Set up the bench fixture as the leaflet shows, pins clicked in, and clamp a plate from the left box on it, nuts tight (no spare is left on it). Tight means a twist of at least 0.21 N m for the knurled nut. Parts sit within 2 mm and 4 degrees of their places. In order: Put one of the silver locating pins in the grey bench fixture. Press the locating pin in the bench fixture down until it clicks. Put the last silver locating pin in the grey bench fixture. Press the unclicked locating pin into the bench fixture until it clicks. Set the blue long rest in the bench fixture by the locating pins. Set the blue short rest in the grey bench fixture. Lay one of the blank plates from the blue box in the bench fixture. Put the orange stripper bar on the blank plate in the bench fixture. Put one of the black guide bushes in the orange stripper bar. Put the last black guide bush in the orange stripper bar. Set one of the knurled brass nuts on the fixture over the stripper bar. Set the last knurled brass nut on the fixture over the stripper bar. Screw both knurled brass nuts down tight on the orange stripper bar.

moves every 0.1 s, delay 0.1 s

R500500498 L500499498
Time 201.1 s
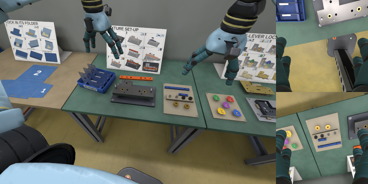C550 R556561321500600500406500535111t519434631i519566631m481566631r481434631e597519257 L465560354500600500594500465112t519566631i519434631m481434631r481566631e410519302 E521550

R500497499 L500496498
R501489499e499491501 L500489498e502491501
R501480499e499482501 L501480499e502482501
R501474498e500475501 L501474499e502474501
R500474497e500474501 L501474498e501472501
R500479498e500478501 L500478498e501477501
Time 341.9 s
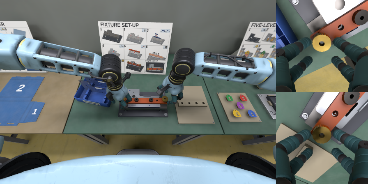C558 R536619317500600499439500579035t519474631i519526632m481525631r481475631e606555287 L478619310500600500584500445035t519526631i519474631m481475631r481525631e408538295 E500558

R488499503501424500500 L511500499500424499500
R488499501501424500500 L512499501500424499500
R488500498500424500500 L511499503500424500500
R488500496500424500500 L510499505500425500500
R489500493500424500500e492497506 L507500508500425500500e511499504
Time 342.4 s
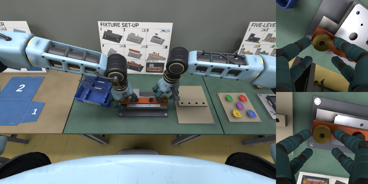C558 R532619318500600500402500481035t519474631i519526632m481525631r481475631e602554290 L483619310500600500587500550035t519526631i519474631m481475631r481526631e412538297 E500558

R491499491501424500500e494495505 L505500509500425500500e509497503
R493499490501424500500e496495503 L503500510500424500500
R495499488501424500500e499496501 L501499511500424500500
R498499487500424500500e500495500 L498499511501424500500
R501499487500424500500 L496499510501425500500
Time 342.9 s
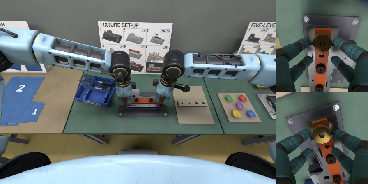C558 R528620315500600501484501401035t519474631i519526632m481525631r481475631e600553292 L485620314500600500485500599035t519526631i519474631m481475631r481526631e416537299 E500558

R503500487500424500500 L493499509500425500500
R505500489500424500500 L491500507500425500500
R505500491500437500500 L492500505500437500500
R504499495500461500500 L495500502500461500500
hold
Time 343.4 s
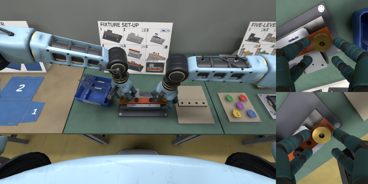C558 R529619310500600500576500435035t519474631i519526632m481525631r481475631e602552290 L483619318500600500408500538035t519526631i519474631m481475631r481526631e415536298 E500558

L499499499500495500500
hold
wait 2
R499500499500502500500t500506499i500494499m500495500r500504500 L500500499500502500500t500494500i500505500m500505500r500495500
R499500499500504500500 L500500499500505500500
R499500499500507500500t500505500i500494500r500504500 L501500499500508500500t500494500i500505500r500495500
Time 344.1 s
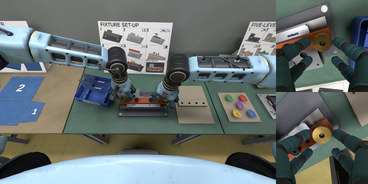C558 R530619310500600500581500442033t519475631i519525631m481525631r481475631e603552290 L482619318500600500405500530034t519525631i519475631m481475631r481525631e414536298 E500558

R499499500500510500500t500499500i500499500m500496500r500504500 L501499499500511500500t500499500r500498500
R498499501500516500500t500505499i500492498m500493498r500507498 L503499498500516500500t500493498i500510497m500509498r500491498
R497500502500523500500t500516494i500476490m500478491r500522491e497498503 L503500497500522500500t500486494i500521491m500520492r500480492
R496500503500534500500t500525488i500463480m500467481r500533482 L504500495500533500500t499481492i500528487m500525488r500474488
R496500505501545500500t500524489m500472484r500527484 L505500494500544500500t499484493i500524490m500516492r500483492e504500502
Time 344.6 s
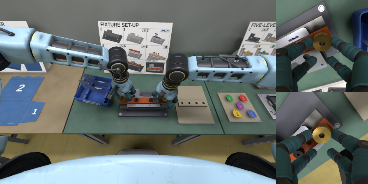C558 R529619311500600500569500428024t519480631i519520631m481514629r481486629e602552290 L483619318500600500412500547024t519520631i519480631m481487629r481514629e415536298 E500558

R497499507500556500500t500522491i500467483m500484491r500516492 L506499492500556500500t500487495i500520492m500505498r500495498e504500502
R498499509500565500500t500519493i500470486m500487494r500512494 L506499490500565500500t500489496i500518493m500502499r500498499e502499501
R499499509500570500500t500517494i500472487m500489495r500510495 L504499488500570500500t500490497i500516494m500501500r500499500
R501499510500572499500t500516495i500474489m500491496r500508496 L502499487500571500500t500490497i500515495m500500501r500501500
R504499509500572499500t500514496i500476491m500493497r500507498 L499499487500572500500
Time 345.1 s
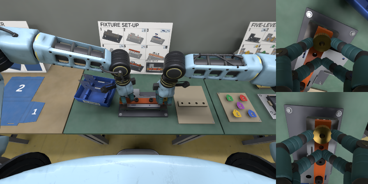C558 R528619314500600500497500400022t519481630i519520631m481505626r481494626e600552292 L485619315500600500472500596023t519519630i519480631m481493626r481506626e416537298 E500558

R506499509500572500500t500513496i500479492m500495498r500505498e501501499 L497499488500572500500t500490497i500514495
R508500507500572500500t500512496i500481493m500497499r500503499 L495499488500572500500t500491497i500513495m500499500
R509500505500572500500t500510497i500483494m500499500r500501500 L493500490500572500500r500501500e493499497
R510500503500572500500t500508498i500486496m500501501r500498501 L491500492500572500500i500513496
R511499501500572499500t500507498i500487496m500503501r500497501 L490499493500572500500
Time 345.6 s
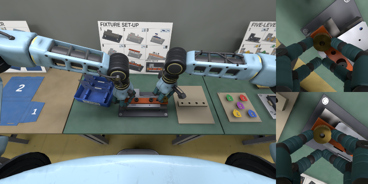C558 R530619318500600500418500443023t518481631i519520631m481506627r481494627e601554291 L485619311500600500561500580023t519520631i519480631m481492627r481508626e414538298 E500558

R511500499500572500500t500506498i500489496m500504501r500496501 L489499496500571500500t500490497i500514495m500501499r500499500
R511500497500572500500t500505499i500490497m500504501r500496501e507502493 L488499498500571500500i500516494m500502499r500497499
R510500494500573500500m500503501r500496501e509500492 L488500500500572500500
R509500492500573500500t500507498i500488496m500499500r500500501 L489500502500572500500
R507500490500573500500t500509497i499486495m500497499r500503499 L490500505500572500500i500515495r500499500
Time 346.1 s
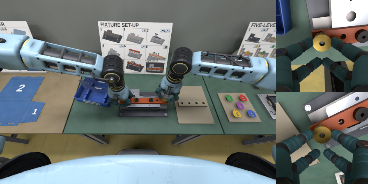C558 R534620318500600499410500543024t518480631i519521631m481510628r481489628e605555288 L480620309500600500599500489023t519520631i519480631m481493626r481507626e409538296 E500558

R505500489500572500500 L491499507500572500500e495501497
R503499488500572500500t501508498i499487496r500502499 L493499508500572500500e497499498
R501500488499572500500i499487496m500500499 L495499509500572500500t499491497i500514495m500499500r500501500e499499499
R498500488499572500500 L498499510501572500500e500500500
R496500488500572500500t500507498i499488497m500502501r500498501 L500499510501572500500t500492497i500513495
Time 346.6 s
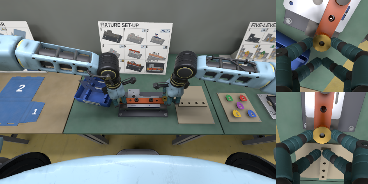C558 R537620314499600500502500600024t519480631i519520631m481508627r481491628e608557285 L476620312500600500530500405023t519519631i519480631m481493626r481507627e407538294 E500558

R494500489500572500500i499489497e499502501 L502499510500572500500i500514495
R492500491500573500500i499489497 L504500510500572500500t500491497i500515495m500501500r500499500
R491500493500573500500t500506498i499489496 L507500508500572500500t500489497i500517494m500503499r500497499
R490500495500569500500i499489497m500501500r500499500 L508499506500569500500t500488496i500518493m500504498r500496498
R493500496500549500500i499490497 L506499504500549500500e508499504
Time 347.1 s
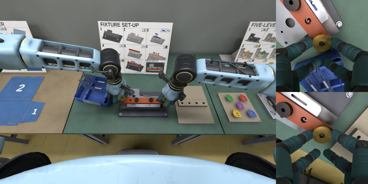C558 R535619310499600500588501548024t519480631i519520631m481510628r481489628e607558285 L477620317500600500433500426023t519519630i519480631m481492626r481507626e408540296 E500558

Rt500508498i499489497m500499500r500501500 L504499501500527500500t500490496i500517493m500502499r500498499e504497502
R499499498500509500500i499487496m500498499r500502499 Lt500490497i500516494m500501500r500499500e502498501
Rt500509497i499486495m500496498r500504498 Lt500491497r500500501
Ri499486495m500498499r500503499 L500499499t500490497r500499500
R500500499i499487496r500501500 Lm500501500
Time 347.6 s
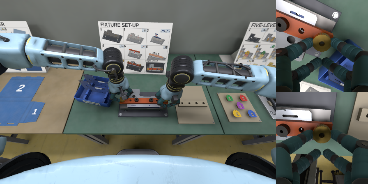C558 R533620309499600500600501507024t518480631i519520631m481509628r481490628e606560286 L479620318500600500408500461023t519519630i519480631m481493626r481507626e410540296 E500558

R500500499500498500500t500504499i499493498 L500499499500498500500t500495499i500508498r500499500
R501500499500495500500t500499500i500500501m500501500r500499500 L499499498500494500500t499500500i500499500m500500499r500500499
R502499499500486500500t500498500i500502500m500503500r500497500 L498499498500485500500t500502500i500498500m500498500r500502500
R504499500500474500500t500496500i500504500m500505501r500494501 L496499497501474500500t500504500i500496500m500496500r500504500
R506500501500460500500t500494500i500506499m500511502r500489502e505495497 L495500495501460500500t500505500i500495500m500490502r500511502
R508500503500446500500m500512503r500488502e505492497 L494500493500447500500t500505500i500495500m500487503r500513503
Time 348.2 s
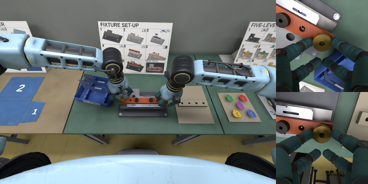C558 R533620309499600500599501516028t518478631i519522632m481509627r481490628e606560286 L479620318500600500412500452027t519522631i519478631m481492626r481508627e409540296 E500558

R508500505500437500500t500499500i500502500m500511503r500490502 L494500491500437500500t500502500i500498500m500488503r500512503
R507499507500432500500m500508502r500493502 L495499489500433500500m500491503r500509503e495497497
R506499508500430500500i500499500m500505501r500495501 L496500488500431500500i500501500m500494502e495496497
R504499509500430500500r500497501 L499500488500431499500e498496498
R502499510500429500500m500502500 L501500488500430499500r500502500
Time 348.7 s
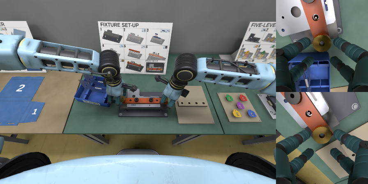C558 R536620312499600499548501588036t518474631i519526631m481523631r481476631e608557285 L476620314500600500483500401036t519526631i519474631m481477630r481523631e407539295 E500558

R500500510500429500500 L503499489500430500500
R498500510500429500500 L505499490500430500500r500501500
R495500509501430500500e493497507 L507499491500430500500
R493499508501430500500e492496508 L509500492500430500500
R492499506501430500500e492495508 L510500494500430500500
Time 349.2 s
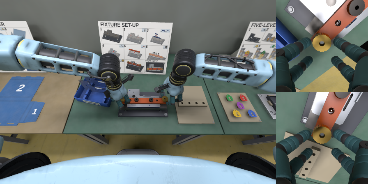C558 R537620316500600499459501591035t518474631i519526631m481525631r481475631e606556287 L477620311500600500568500426035t519526631i519474631m481475631r481525631e408538295 E500558

R491499505500430500500e490497509 L510500496500431500500
R490499503500430500500e490496509 L510499499500431500500
R488500500500429500500 L510499501500431499500e510498504
R488499498500429500500 L510500503500430499500e512499505
R489499496500430500500 L509500505500430500500e512498505
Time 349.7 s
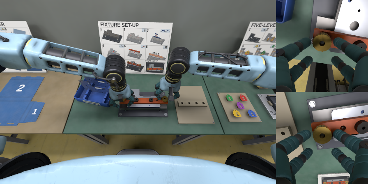C558 R533620318500600499400500503035t518474631i519526631m481525631r481475631e602554290 L482619309500600500596500528035t519526631i519474631m481475631r481525631e411538297 E500558

R490499494500430500500 L508499506500430500500e509499504
R491500492500430500500 L506499508500430500500e508499503
R492499491501429500500 L504499509501430500500
R495499489501430500500 L502500510500430500500
R497499488500430500500 L500500510500431500500
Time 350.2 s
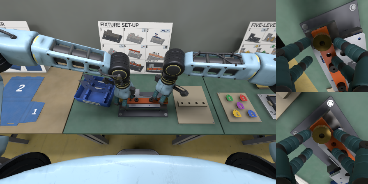C558 R528620316501600500446500416035t518474631i519526631m481525631r481475631e600553292 L485620312500600500527500596035t519526631i519474631m481475631r481525631e415537298 E500558

R499500488500430500500 L498499509500431500500
R501500488500430500500e503496498 L495499509500431500500e499497499
R503500488500430500500e505495496 L493499508500430500500e497495498
R506499489500430500500e506495495 L491500507501430500500
R505499492500442500500e507498495 L492500504500442500500
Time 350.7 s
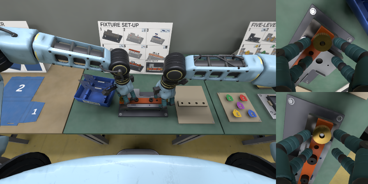C558 R528620312500600501543501410035t518474631i519526631m481525631r481475631e601552291 L484620317500600500433500574035t519526631i519474631m481475631r481525631e415536298 E500558

R504499495500463500500e504498497 L495500502500464500500
hold
hold
R500500499
hold
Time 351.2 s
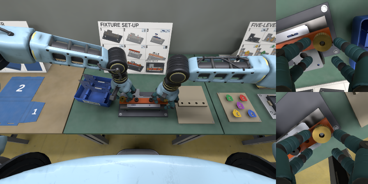C558 R530620310500600501583501444035t518474631i519526631m481525631r481475631e603551290 L482620318500600500405500531035t519526631i519474631m481475631r481525631e414536298 E500558

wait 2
R499500499500502500500t500505500i500495500m500496500r500505500 L500499499500502500500t500495500i500505500m500504500r500496500
R499500500500504500500 L500499499500504500500
R499499500500507500500t500505500i500495500r500505500 L501500498500507500500t500495500m500504500r500495500
R499499500500511500500t500504500i500495500m500496500r500504500 L501500498501510500500t500496500i500505500m500504500r500496500
R498499500500516500500t500501500i500499500m500499500r500501500 L502500497501516500500t500495499i500508498m500507498r500493498
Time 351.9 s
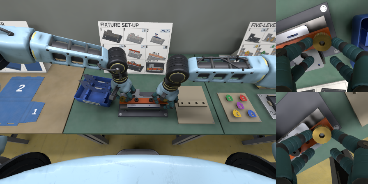C558 R530620310500600500580500440027t518479631i519522631m481522631r481479631e602551290 L482620318500600500406500535027t519522631i519478631m481479631r481522631e415536298 E500558

R497500501500523500500t500510497i500485495m500486496r500514495 L503500497500523500500t500485494i500524490m500522491r500478491
R496500503500534500500t500519492i500472487m500474488r500527487 L505500496500534500500t500476488i500536480m500533481r500467481
R496500505500545500500t500522490i500468484m500471485r500530484 L505500494500544500500t500478490i500533483m500525486r500475486
R496499507500556500500t500518492i500473487m500484492r500516491e495502504 L506499492500556500500t500482493i500528486m500512494r500488494
R498499509500565500500t500517494i500475489m500491496r500509496e494502504 L506499490500564500500t499485494i500526488m500508496r500492496
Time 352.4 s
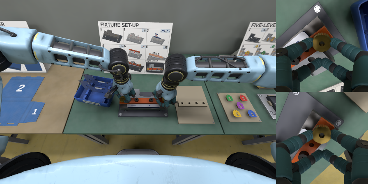C558 R528620311500600500552500415022t518481630i519519631m481506626r481495625e601552291 L484620317500600500426500567022t519519630i519480631m481495625r481505625e415537298 E500558

R499499510500570500500t500515495i500477491m500493498r500507498e496502503 L504499488500569500500t499486495i500524490m500507497r500493497
R501499510500572500500t500514496i500479492m500495499r500505499e497502502 L502499487500571500500t500487496i500522491m500505498r500495498
R504499509500572500500t501512496i500481493m500496499r500504499e500501500 L500499487500572500500t500488496i500521492m500504498r500496498
R506499509500572499500t501511496i500484494m500498499r500501499 L497499488500572500500i500520492m500504498r500496498
R508499507500573499500t501509497i500487495m500501500r500499500 L495499489500572500500t500489496i500518493m500503499r500497499
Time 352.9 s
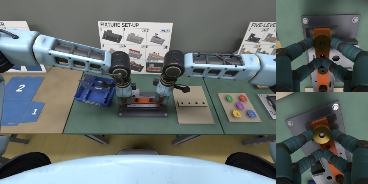C558 R528620315500600500468500405022t518481631i519520631m481507627r481495627e600553292 L485620313500600500503500600023t519520630i519480631m481494626r481506626e415538298 E500558

R509499505500573499500t500508498i500489497m500503501r500497501 L493499490500571500500m500502499r500498499e493500497
R511499503501573500500t500507498i500490497m500504501r500497501 L491499491500571500500i500517493e492499496
R511499501500572500500r500497501 L490499493500571500500t500490496m500502499r500498499e492499496
R511499498500572500500m500502501 L489499495500572500500t500490497i500517494e489500495
R511500496500572500500i500488496r500499500 L489499498501572500500e490501495
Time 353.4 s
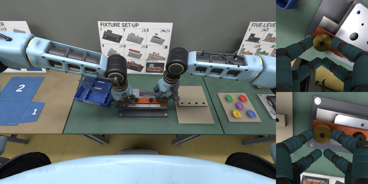C558 R532620318500600500400500491024t519480631i519520631m481511628r481492628e602554290 L483620309500600500592500539023t519520630i519480631m481493626r481507626e412538297 E500558

R510500493500573500500t500509498i500487496m500498500r500502500 L489499500501572500500t500488496i500519492m500504498r500496498e490501495
R509499492500573500500i500486496m500497499 L489499502500572500500e492502496
R507499490500573500500 L490499505500572500500e492501496
R505499489500572500500t500507498i500488497m500500499r500499500 L491499507500572500500e494502497
R503500488500572500500t500506498i500491497m500503501r500497501 L493499508500572500500e496502498
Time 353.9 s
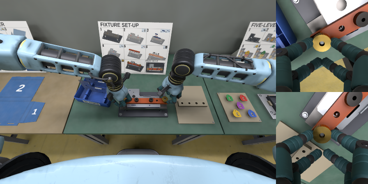C558 R536620316500600500443500582023t518480631i519520631m481509628r481492628e606556286 L478620310500600500580500440023t519520630i519480631m481494626r481507626e408538295 E500558

R501500488499572500500t500505499i500493498m500506502r500495502 L495499509500572500500e497503499
R498500488499573500500t500504499i500494498m500506502r500494502 L498499510500572500500e502501501
R496500488500573500500 L500499510501572500500
R494500489500573500500m500503501e498504501 L502499510501572500500
R492500491500573500500i500492498m500500501r500501500e496505503 L504499509500572500500
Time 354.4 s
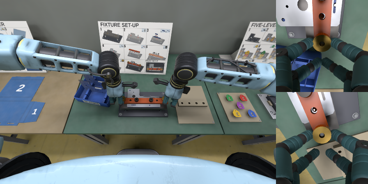C558 R537620312500600499532501595024t518480631i519521631m481514629r481488630e608557285 L476620314500600500500500400023t519520630i519480631m481494626r481507626e407539295 E500558

R490500493500573500500t501506498i500490497m500497499r500503499e495504505 L507499508500572500500
R490500495500569500500t501507498i500489497m500496499r500504499e493504506 L508499506500568500500
R492499496500549500500i500490497e494503505 L506499504500549500500
R496499498500527500500m500499499r500501499
Rt500506498i500491497m500501500r500499500
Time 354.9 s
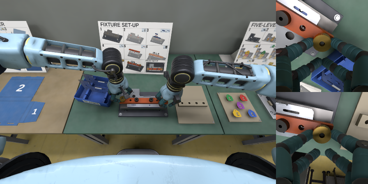C558 R533620309500600500599500515024t519480631i519520631m481513629r481489629e606559286 L479620318500600500412500453023t519520630i519480630m481494626r481507626e410540296 E500558

Rt500505499i500492498 L500499499
Rm500502501
Rt500506498i500491497m500500501
R500500499500498500500t500503499i500495499m500499500r500501500 L499499499500498500500t500494498i500510497m500502499r500498499
R501500499500494500500t500501500i500500499r500501500 L499499499500495500500t500499500i500499500m500501500r500501500
R502500499500485500500t500498500i500502500m500502499r500498500 L498499498500486500500t500502500i500498500m500498500r500502500
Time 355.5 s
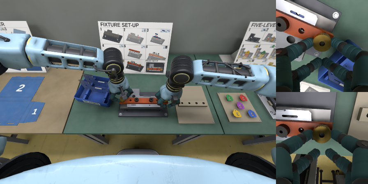C558 R533620309499600500600501507024t519480631i519520631m481513630r481489629e606559286 L479620318500600500408500460024t519520630i519480630m481494626r481507626e410540297 E500558

R504500500500474500500t500496500i500504500m500505500r500495500 L496499497500475500500t500504500i500496500m500496500r500504500
R506500501500460500500t500494500i500506500m500509501r500489501 L495500495500461500500t500504500i500496500m500495500r500504500
R508499503500446500500t500496500m500509502r500489502 L494500493500447500500i500497500
R508499505500436500500i500502500m500508502r500491502e504494497 L494500491500438500500t500501500i500499500m500490503r500510503e493497496
R508499507500431500500m500505501r500494501e503493498 L495499489500433500500m500488504r500511504e494495496
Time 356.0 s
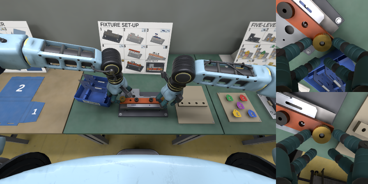C558 R535620310499600500588501547035t519474632i519526631m481520630r481481630e607559285 L478620317500600500432500427033t519524631i519475631m481489626r481511626e409540296 E500558

R506499508501430500500t500501500i500499500e501492500 L497499488500431500500t500501500m500489504r500511504
R504500509501429500500m500502500 L499500488500430500500i500499500m500492502r500508502
R502499510500429500500 L501500488500430500500m500495501r500505501
R500500510500429500500r500499500 L503500489500431500500m500497501
R497499510500429500500 L505499490500431500500
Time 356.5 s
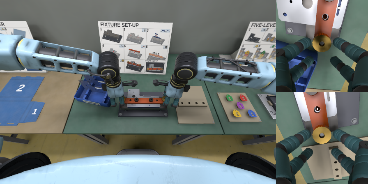C558 R537620314500600500507500600035t519475632i519526631m481525631r481475631e608556285 L476620313500600500523500403035t519525631i519475631m481476630r481524630e407538295 E500558

R495499509500429500500e492496508 L507499491500431500500e506498503
R493499508500429500500e491495509 L508499492500430500500e509498504
R492500507501429500500e490495509 L509500494500430500500e508497504
R490500505501429500500 L510500496500431500500
R489500502501429500500 L511500498500431500500
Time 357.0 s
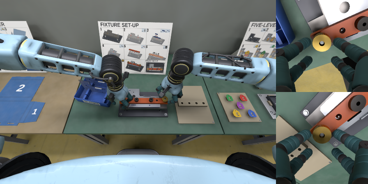C558 R535620317500600499425501566035t519475631i519526631m481525631r481474631e605555288 L479620310500600500591500458035t519525631i519474631m481475631r481525631e409538296 E500558

R488499500500429500500 L511499500500431500500
R489499498500430500500 L510499503501430500500
R489499496500430500500e492496507 L509499505501431500500e509497504
R490499494500429500500e493495506 L508500507500431500500e510498504
R491499492501429500500e495495504 L506500508500431500500e507498503
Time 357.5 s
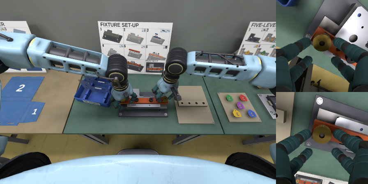C558 R531620318500600500408500460035t519475631i519526631m481525631r481474631e601554291 L484620310500600500578500563035t519525631i519474631m481475631r481525631e413538298 E500558

R493500490500429500500e497497503 L504500509500430500500e507500503
R495499489500429500500e499497501 L502499509500430500500e505500502
R497499488500429500500e500497500 L500499510500431500500e503499501
R499499488501430500500e502496498 L498499510500431500500e501498500
R502500488501430500500e504496497 L495500509501431500500
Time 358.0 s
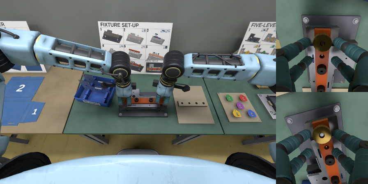C558 R528620314500600500487500401035t519475631i519526631m481525631r481474631e600553292 L485620314500600500489500599035t519525631i519474631m481475631r481525631e416538299 E500558

R504500488500429500500 L493500508501431500500
R506499489500429500500 L492500507501431500500
R506499492500441500500 L493499505500443500500
R504499495500464500500 L495499502500464500500
R501500497500484500500
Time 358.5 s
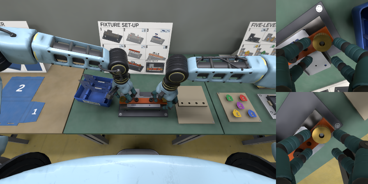C558 R529620310499600501576501435035t519475631i519526631m481525631r481474631e602551290 L483620318500600500411500546035t519525631i519474631m481475631r481525631e415537298 E500558

hold
hold
hold
R500499499500501500500t500507500i500494500m500494500r500505500 Lt500495500i500505500m500506500r500495500
R500499500500502500500t500504499i500496499m500496499r500504499 L500500499500502500500t500489500i500511500m500511500r500489500
R499499500500505500500t500513496i500481494m500482495r500518495 L501500499500504500500t500492500i500509500m500508500r500492500
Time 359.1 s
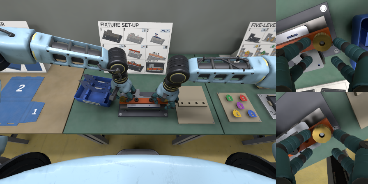C558 R530620310499600500585501447034t519475632i519526631m481525631r481475631e603551290 L482620318500600500406500534035t519525631i519474631m481475631r481525631e414536298 E500558

R499500500500508500500t500501499i500495500m500496500r500504500 L501500498500507500500t500495498i500510497m500510496r500491497
R498500500500512500500i500501500m500498501r500502501 L502500498500512500500t500485493i500525488m500522488r500479489
R498500501500518500500m500500502r500500502 L502500497500517500500t500475487i500538477m500534478r500467479
R497500502500528500500t500499500i500501500 L503499497500527500500t499474487i500539476r500471481
R496499504500539500500t500508498i500486496m500489496r500511496e495499504 L504499495500537500500t499472486i500540475m500524484r500475484
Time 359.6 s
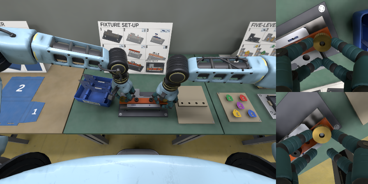C558 R529620310499600500577501436027t519479631i519522631m481516630r481483630e602552290 L483620318500600500411500545023t519520630i519481630m481495625r481506625e415537298 E500558

R495499505500550500500t500519493i500470487m500474487r500525487 L505499493500548500500
R496499507500558500500t500529486i500458475m500464475r500535476 L506499492500555500500t500473487e505500502
R497499509500563500500m500472480r500528480 L505499491500560500500e502500501
R499499509500565500500t500528486i500459474m500473480r500527481 L504499490500562500500e502500501
R501499509500566500500 L502499489500562500500e499501500
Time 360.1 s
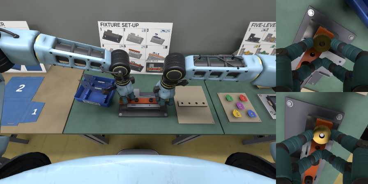C558 R528620312500600500526500404022t519481630i519519631m481504626r481495626e600553291 L485620316500600500450500587022t518519630i519481630m481495625r481505626e416537299 E500558

R503499509500566500500 L500499489500562500500e497500499
R505499508500566499500 L498499489500562500500
R506499507500566499500 L496499489500563500500
R508499505500566499500e502502498 L495499490500563500500
R509499504500566500500e505500496 L493499491500562500500
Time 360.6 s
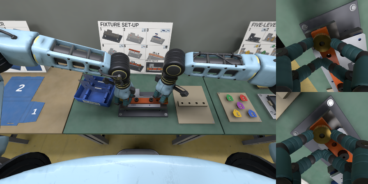C558 R529620317500600500437500423022t518481630i519519631m481504626r481495626e600554291 L485620312500600500537500593022t518519630i519481630m481495625r481505626e415537298 E500558

R510499502500566500500e506500495 L492499493500562500500
R510499500500565500500e507502494 L491499494500562500500
R510499498500562499500e508501494 L491499496500559500500
R509499497500557499500 L491499497500554500500
R507499496500548500500 L493499498500545500500
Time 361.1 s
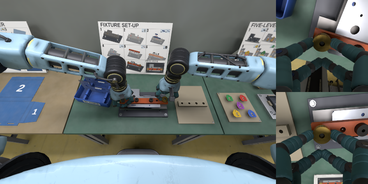C558 R533621318500600499401500516022t518481630i519519631m481504626r481495626e603555289 L482621309500600500598500520022t518519630i519481630m481495625r481505626e411538297 E500558

R505499496500538500500 L494499499500536500500
R503499497500524500500 L496499499500522500500
hold
hold
hold
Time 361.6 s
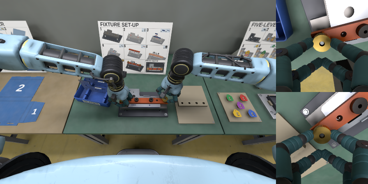C558 R535620317500600499421500562022t518481630i519519631m481504626r481495626e605555287 L480620309500600500596500473022t518519630i519481630m481495625r481505626e409538296 E500558

Li499540474
Li499540474
R501499498500508500500 L498499499501509500500i499540474
R503499496500523500500 L496499500500524500500i499540474e499497499
R504499495500537500500 L494499501500537500500i499540474
R504499493500545500500 L494499502500545500500i499540474
